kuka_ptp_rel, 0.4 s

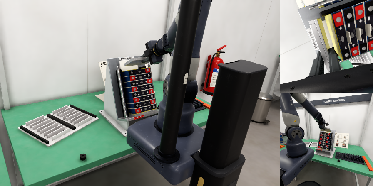R joints 29 0 128 90 23 -16, 432 -108 391, 82 -2 -57, -57 3 -82, 13. Torso joints 589. Base. Camera -484 636 704, 71 -58 -40, -60 -80 8

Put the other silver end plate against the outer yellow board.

PTP_REL {A1 -0.03, A2 0.17, A3 0.55, A4 2.23, A5 -0.22, A6 -2.77}
GRIP(0.2)
